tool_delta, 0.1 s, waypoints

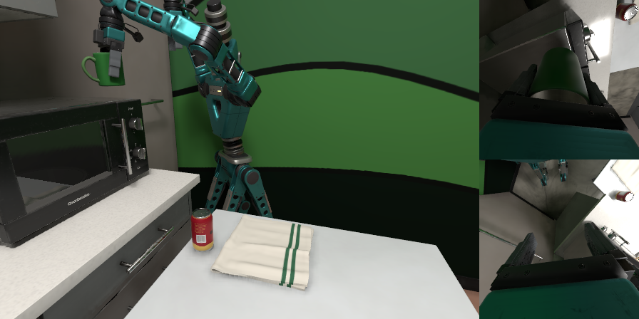R -262 -103 1164, 0 100 0, 45 0 -89, 94. L -405 -2 860, -15 98 -13, 66 0 -75, 82. Camera 1259, 0 31 95, 100 0 0

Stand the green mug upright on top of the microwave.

R500500500 L481478520499500495490
